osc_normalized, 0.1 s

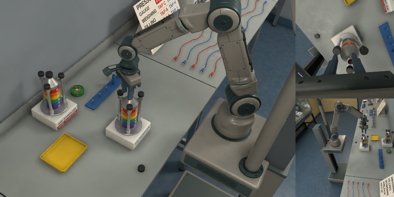R 462 166 284, 0 0 -100, 90 -43 0, 35. Base. Camera -51 996 1249, 32 -63 -71, -85 -52 8

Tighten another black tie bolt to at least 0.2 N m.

[0.018, -0.013, 0.006, 0.000, 0.001, 0.120, 0.36, 0.000, 0.000, 0.000]
